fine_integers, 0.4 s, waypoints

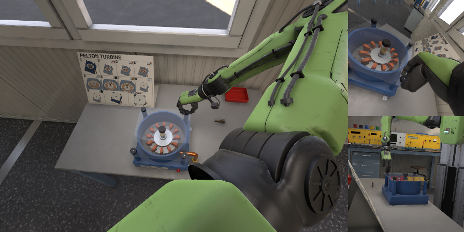R 386 -332 175, 0 1 -100, 77 64 0, 17, tips 14 29 124, 24 61 126, 7 62 125, -10 42 57. Base. Head -37 57. Camera 103 -42 758, 43 -33 -84, -61 -80 0
38574,-33237,17526,-13333,-28376,-103,1680,1391,2950,12369,2423,6068,12554,659,6192,12495,-984,4183,5684,0,0,0,-6508,10006

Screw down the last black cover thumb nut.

38553,-33340,17314,-17216,-26490,75,197,1891,5050,11669,2190,5038,12230,605,5242,12093,-984,4283,5584,-19,2,4,-6503,10004
